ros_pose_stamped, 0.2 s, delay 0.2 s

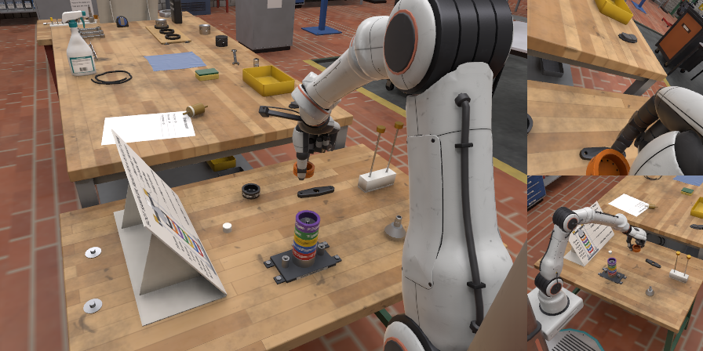R 707 -133 170, 2 0 -100, 84 -54 2, 33, tips 22 29 176, 21 103 178, 9 64 89, -14 61 79, -31 60 72. Base. Camera -100 295 725, 78 -30 -55, -34 -94 3
pose: {position: {x: 0.7066, y: -0.1329, z: 0.1695}, orientation: {x: 0.877, y: 0.480, z: 0.006, w: 0.006}}
gripper: {position: 0.0326}
thumb: {thumb_x: 0.0215, thumb_y: 0.0293, thumb_z: 0.1764}
index: {index_x: 0.0214, index_y: 0.1027, index_z: 0.1780}
middle: {middle_x: 0.0088, middle_y: 0.0636, middle_z: 0.0889}
ring: {ring_x: -0.0141, ring_y: 0.0609, ring_z: 0.0792}
little: {little_x: -0.0311, little_y: 0.0596, little_z: 0.0722}
base: {forward: 0.0000, left: 0.0000, turn_left: 0.000}

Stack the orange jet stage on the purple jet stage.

pose: {position: {x: 0.6332, y: -0.1028, z: 0.1957}, orientation: {x: 0.891, y: 0.453, z: -0.001, w: 0.002}}
gripper: {position: 0.0175}
thumb: {thumb_x: 0.0224, thumb_y: 0.0422, thumb_z: 0.1743}
index: {index_x: 0.0227, index_y: 0.0902, index_z: 0.1759}
middle: {middle_x: 0.0089, middle_y: 0.0636, middle_z: 0.0888}
ring: {ring_x: -0.0143, ring_y: 0.0613, ring_z: 0.0786}
little: {little_x: -0.0305, little_y: 0.0595, little_z: 0.0723}
